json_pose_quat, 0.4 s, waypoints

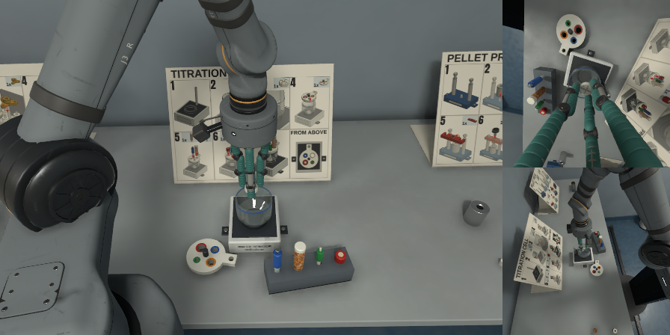R 460 -178 156, 0 1 -100, 50 86 0, 26. Base. Camera -68 -196 702, 73 2 -69, 0 -100 -3
{"arm": {"position": [0.460, -0.178, 0.156], "rotation": [0.001, -0.261, -0.965, -0.002], "gripper": 0.026}, "base": [0.000, 0.000, 0.000]}

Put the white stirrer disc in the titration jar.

{"arm": {"position": [0.457, -0.184, 0.130], "rotation": [-0.001, -0.259, -0.966, 0.000], "gripper": 0.018}, "base": [0.000, 0.001, 0.000]}
